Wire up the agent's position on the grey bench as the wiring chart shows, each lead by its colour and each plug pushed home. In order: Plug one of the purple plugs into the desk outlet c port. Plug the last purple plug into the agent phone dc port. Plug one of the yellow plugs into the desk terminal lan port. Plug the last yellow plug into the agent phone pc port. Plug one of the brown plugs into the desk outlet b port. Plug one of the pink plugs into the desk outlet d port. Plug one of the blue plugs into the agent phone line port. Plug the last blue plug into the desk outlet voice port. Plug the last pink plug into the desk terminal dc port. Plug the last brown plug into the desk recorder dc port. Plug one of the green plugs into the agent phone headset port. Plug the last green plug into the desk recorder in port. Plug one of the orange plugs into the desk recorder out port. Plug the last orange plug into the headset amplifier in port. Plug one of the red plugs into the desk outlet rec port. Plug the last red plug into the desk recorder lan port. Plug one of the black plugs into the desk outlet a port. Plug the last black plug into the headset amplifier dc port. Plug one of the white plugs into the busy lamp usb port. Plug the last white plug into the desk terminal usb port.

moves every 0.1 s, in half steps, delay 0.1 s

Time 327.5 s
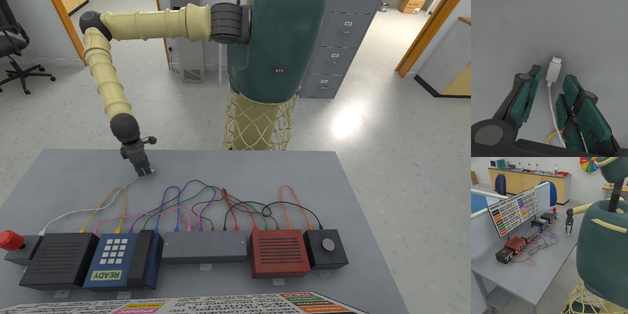C550 R413683387500600500537500407031e366589490

hold
R501498498
hold
hold
hold
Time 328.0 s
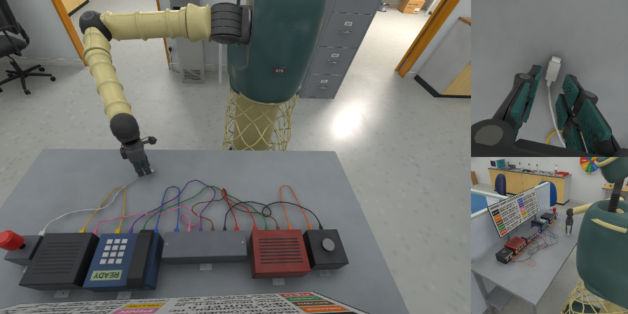C550 R413683386500600500537500407031e366588490

R503504499500496500500
R503512499500494500500
R500520500500496500500
R500526500
R502524501500498500500
